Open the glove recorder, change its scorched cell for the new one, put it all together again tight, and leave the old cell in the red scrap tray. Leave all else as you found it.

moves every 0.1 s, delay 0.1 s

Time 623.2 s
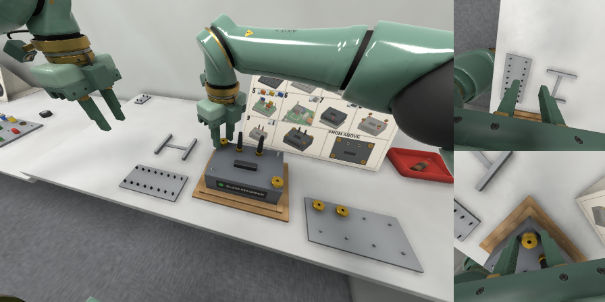C545 R497567331500600500571500570036e552512285 L434549326499600500527500596032e378517287

hold
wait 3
R500499499501500500496
hold
R501499500500500500496
hold
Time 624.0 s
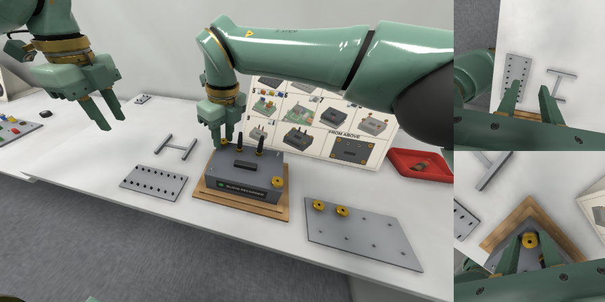C545 R497567331500600500572500570028e553512285 L434549326499600500527500596032e378517287

R500500499500500500496
hold
R500499500500500500496
R500499500
R500499500500500500496
hold
R500499499
hold
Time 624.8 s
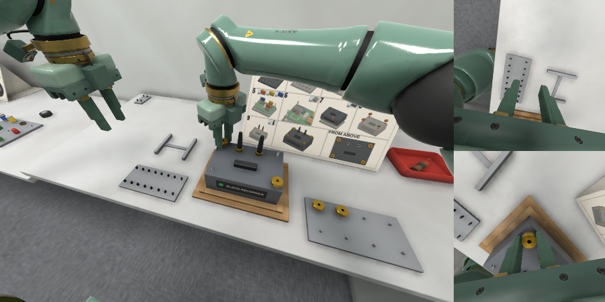C545 R497568331500600500572500570023e553512285 L434549326499600500527500596032e378517287

hold
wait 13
R500499499500509500500
R500499499500525500500
R500499499500535500500
R500499499500538500500
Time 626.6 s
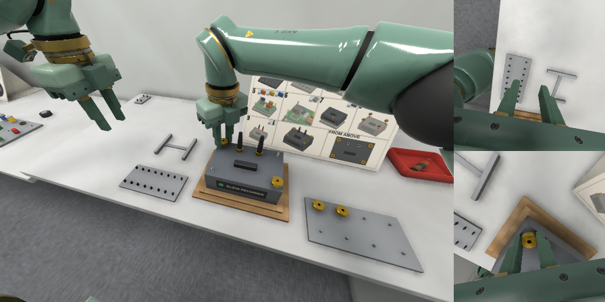C545 R497568331500600500590500543023e553513285 L434549326499600500527500596032e378517287

R500499499500539500500
R500499499500539500500
R500499499500539500500
R500499499500539500500
R500499499500539500500
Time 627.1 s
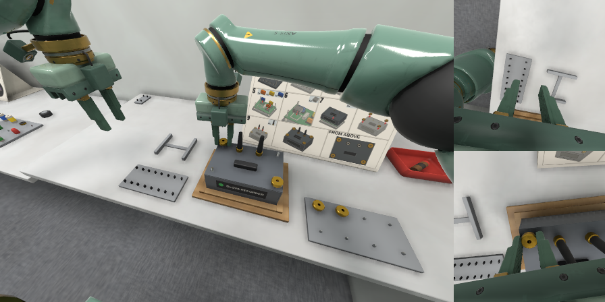C545 R497568331500600500595500470023e553513285 L434549326499600500527500596032e378517287

R500499499500539500500
R500499500500538500500
R500499500500538500500
R500499500500539500500
R500499499501539500500
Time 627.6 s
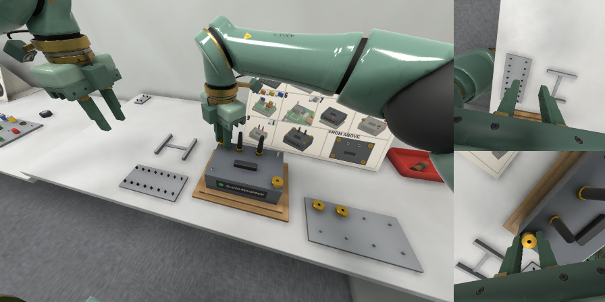C545 R496568331500600500550500413023e552514285 L434549326499600500527500596032e378517287

R500499499501539500500
R500499499500539501500
R500499499500538501500
R500499499500538500500
R500499499500539500500
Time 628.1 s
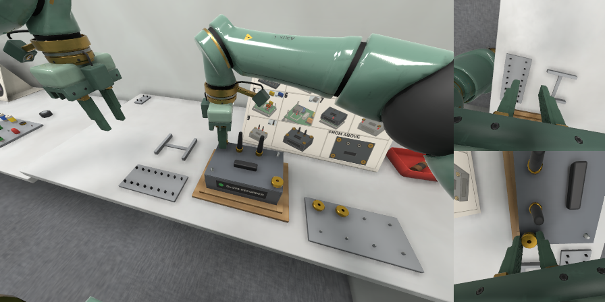C545 R496568331500600501485501401023e553515286 L434549326500600500527500596032e378517287

R500499499500539500500
R500499500500539500500
R500499500500530500500
R500499499500514500500
hold
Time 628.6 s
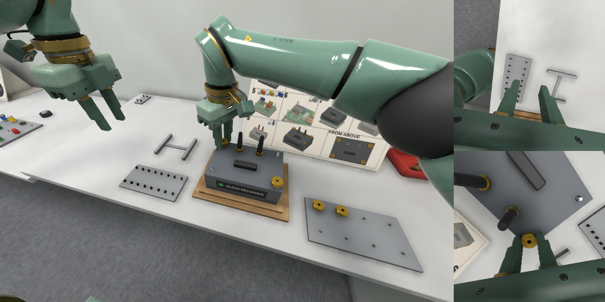C545 R496568331500600500429501430023e552517286 L434549326499600500527500596032e378517287

hold
R500499499500500500515
R500499499500500500513
hold
hold
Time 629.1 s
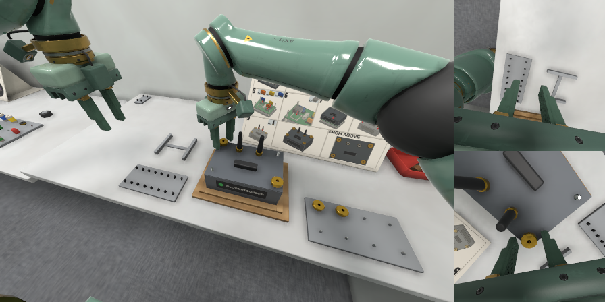C545 R496568331500600500428501430036e552517286 L434549326499600500527500596032e378517287

hold
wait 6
R500500499500493500500
R500500499500481500500
R501499500500473500500
R501499500500470500500
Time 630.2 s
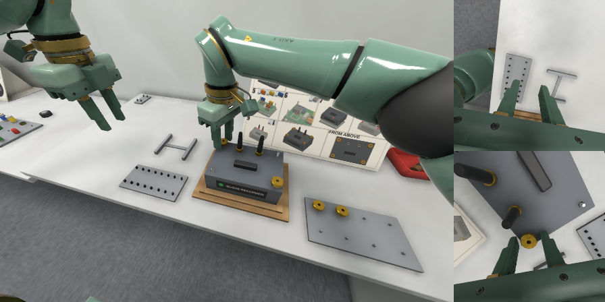C545 R496568331500600500443500418036e552517286 L434549326499600500527500596032e378517287

R500499499500470500500
R500499499500470500500
R500499500500470500500
R500499500500470500500
R500500499501470500500
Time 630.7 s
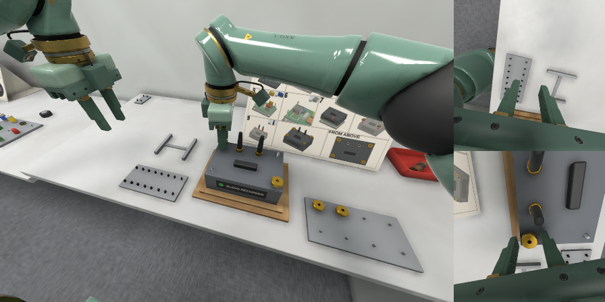C545 R496568331500600500497500400036e552515286 L434549326499600500527500596032e378517287

R500500499501470500500
R500499499500470500500
R500499500500470500500
R500499500500470500500
R500499499500470500500
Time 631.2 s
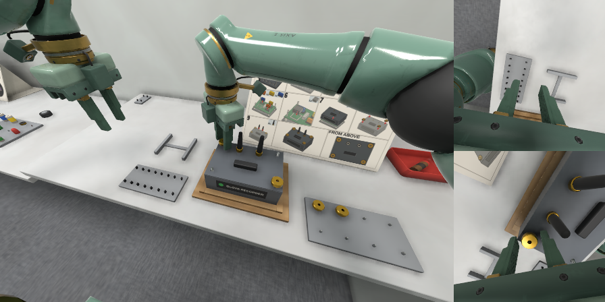C545 R496568331500600501558501418036e553514285 L434549326499600500527500596032e378517287

R500499499500470499500
R500499499500470499500
R499500499500470500500
R500500499500470500500
R500499500500470500500
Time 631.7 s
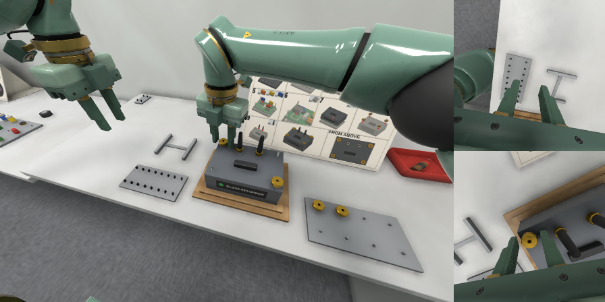C545 R496568331500600500593500464036e552513285 L434549326499600500527500596032e378517287

R500499500500470500500
R500500499500470500500
R500499499500470500500
R500499500500470500500
R500499500500470500500
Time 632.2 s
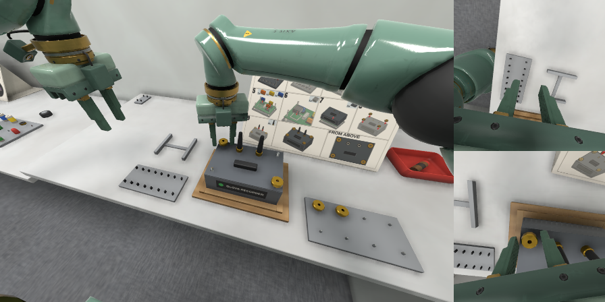C545 R497568331500600500598500521036e552512284 L434549326499600500527500596032e378517287

R500499499500470500500
R500499499500470500500
R500499500500471500500
R500500500500478500500
R500500499500489500500
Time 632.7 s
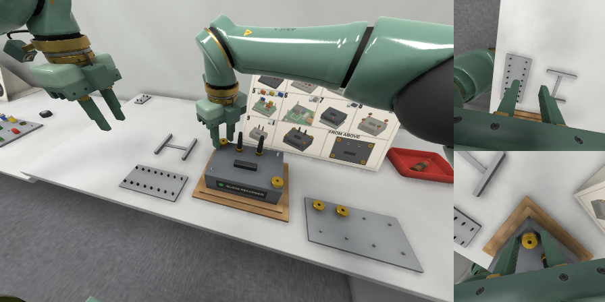C545 R497568331500600500573500568036e552511284 L434549326499600500527500596032e378517287

hold
R501499499
hold
hold
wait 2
R500499499500500500496
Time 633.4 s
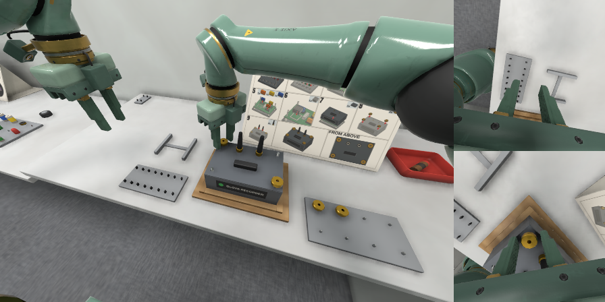C545 R497568331500600500572500570036e552511284 L434549326499600500527500596032e378517287

hold
R500500499500500500496
R500500500
R500499500500500500496
R500499499
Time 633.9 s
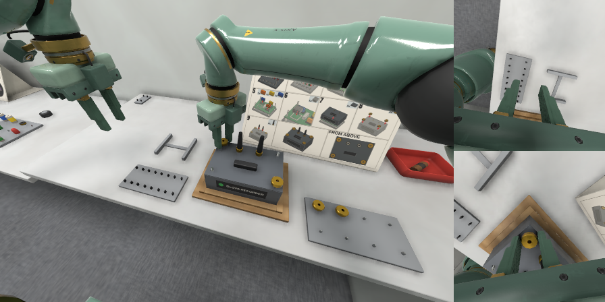C545 R497568331500600500572500570028e552511284 L434549326499600500527500596032e378517287

R500499499501500500496
hold
R500500499500500500496
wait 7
R500499500
hold
hold
hold
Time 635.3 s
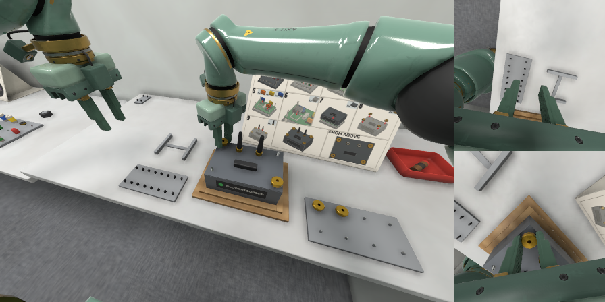C545 R497568331500600500572500570023e552511284 L434549326499600500527500596032e378517287

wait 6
R500499499500509500500
R500499499500525500500
R500499499500536500500
R500499499500539501500
R500499499500538501500
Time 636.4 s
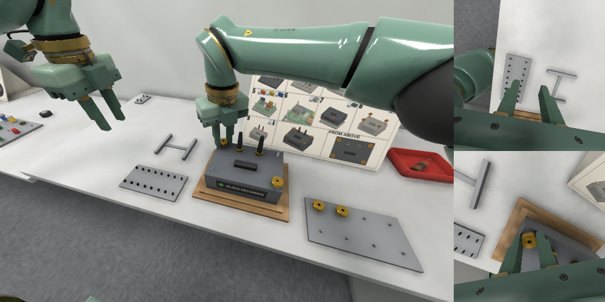C545 R497568331500600500593500536023e552511284 L434549326500600500527500596032e378517287

R500499499500538500500
R500499499500539500500
R500499499500539500500
R500499499500539500500
R500499499500539500500
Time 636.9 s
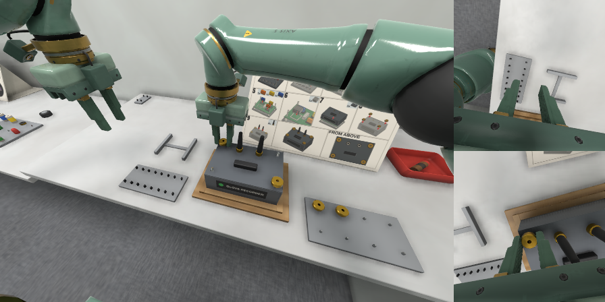C545 R496568331500600501593500463023e552512284 L434549326499600500527500596032e378517287

R500499499500539500500
R500499499500538500500
R500499499500538500500
R500499499500539500500
R500499499500539500500
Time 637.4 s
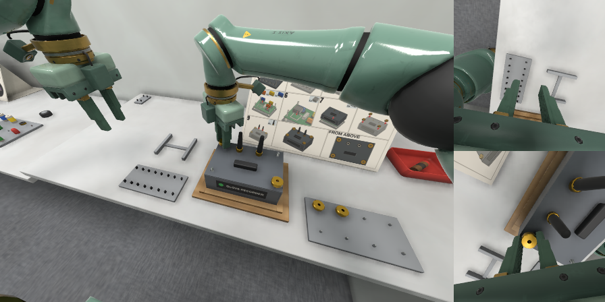C545 R496568331500600500543500410023e552513285 L434549326499600500527500596032e378517287

R500499499501539500500
R500499499501539500500
R500499499500538501500
R500499500500538501500
R501499500500539500500
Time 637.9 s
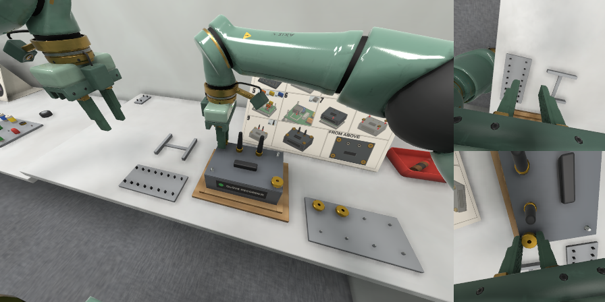C545 R496568331500600500470500404023e552514285 L434549326499600500527500596032e378517287

R501499499500539500500
R500499499500530500500
R500499499500514500500
hold
hold
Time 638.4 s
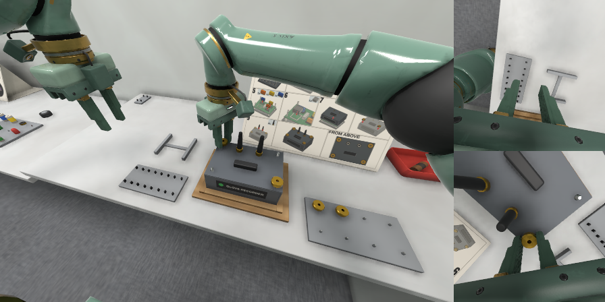C545 R496568331501600500428500430023e552515285 L434549326499600500527500596032e378517287

R500499499500500500514
hold
hold
hold
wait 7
R500500500500493500500
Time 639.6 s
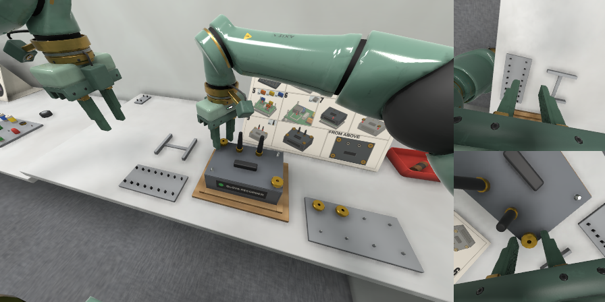C545 R496568331501600500428500430037e552515285 L434549326499600500527500596032e378517287

R500500500500481500500
R500499499500473500500
R500499499500470500500
R500499499500470500500
R500499500500470500500
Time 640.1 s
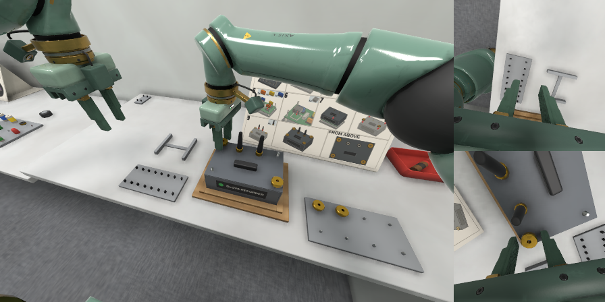C545 R496568331500600500458500409037e552514285 L434549326499600500527500596032e378517287

R501499500501470500500
R500499499501470500500
R500499499500470500500
R500500499500470500500
R500500499500470499500
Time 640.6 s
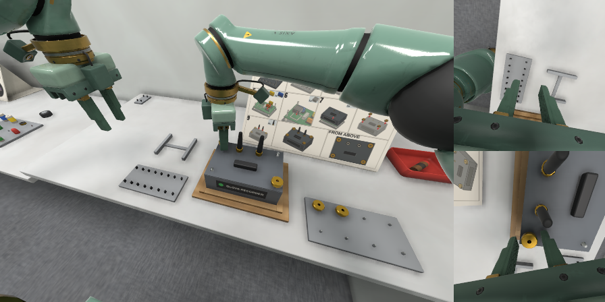C545 R496568331500600501521501402037e552513285 L433549326500600500527500596032e378517287

R501499499500470499500
R500499500500470500500
R500499500500470500500
R500499500500470500500
R500499499500470500500
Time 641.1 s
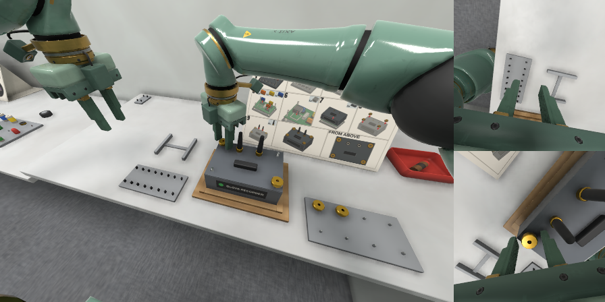C545 R496568331500600501571500430037e552512284 L434549326499600500527500596032e378517287

R500499499500470500500
R500500499500470500500
R499500500500470500500
R500499500500470500500
R500499499500470500500
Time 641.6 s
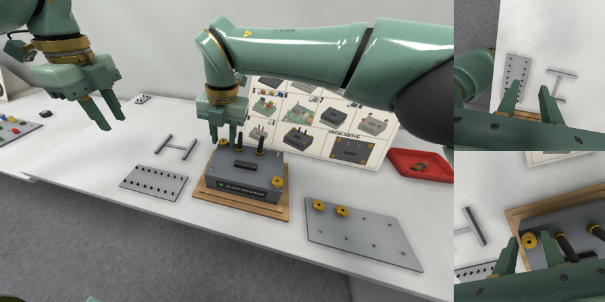C545 R496568331500600500597500475037e552511284 L434549326499600500527500596032e378517287

R500499499500470500500
R500499500500471500500
R500500500500471500500
R500500499500470500500
R500499499500470500500
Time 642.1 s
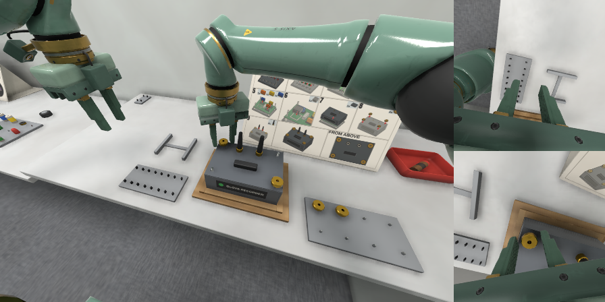C545 R497568331500600500595500532037e552511284 L434549326499600500527500596032e378517287

R500499499500470500500
R500499499500477500500
R500499500500489500500
hold
R500500499
